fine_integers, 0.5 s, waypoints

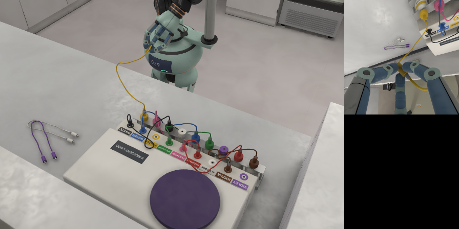R 457 199 332, 60 -36 -71, 78 47 42, 11, tips 0 -15 146, 12 3 147, -12 4 147. Base. Camera 1342 798 1027, -62 -35 -70, -50 87 1
45673,19887,33237,13110,19696,490,1130,0,-1539,14632,1234,321,14707,-1219,390,14676,0,0,0

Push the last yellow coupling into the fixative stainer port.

49639,29618,34037,15820,17687,2992,0,0,-1530,14632,62,189,14199,-193,321,14250,1,13,0
